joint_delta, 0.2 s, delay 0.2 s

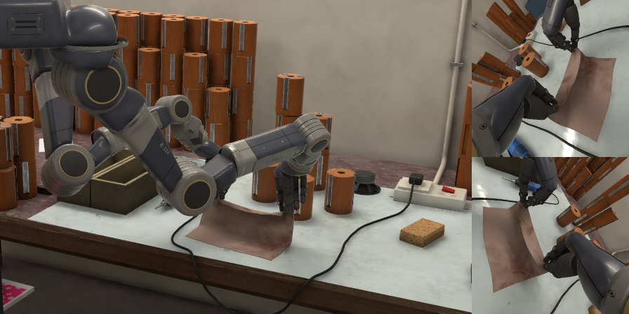R joints -12 45 4 56 31 -85 -72, 576 -12 90, 5 -1 -100, 16 99 0, 0, tips 15 38 125, 21 50 126, 3 48 126, -13 47 122, -28 49 109. L joints 99 -36 -88 108 -21 -70 -27, 466 120 90, 0 0 -100, -100 9 0, 0, tips 14 -38 126, 21 -51 126, 4 -48 126, -12 -47 122, -28 -49 110. Torso joints 516. Camera -196 -1437 718, 39 87 -30, 92 -40 4

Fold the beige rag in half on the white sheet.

R504455504555499495510501t501511497i499495498m501497498r500500500l500500500 L445519540508523512500500t501488496i499506498m500504498r500499500l500500500
